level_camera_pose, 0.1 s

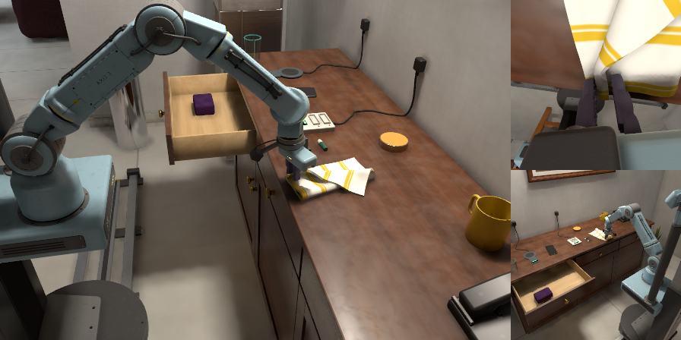R 98 634 899, 8 100 6, 55 1 -84, 17. Base. Camera 815, 0 57 82, 100 -1 0
R525658475508600506555501416017 B500500500

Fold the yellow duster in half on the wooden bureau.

R525658475508600506555501416025
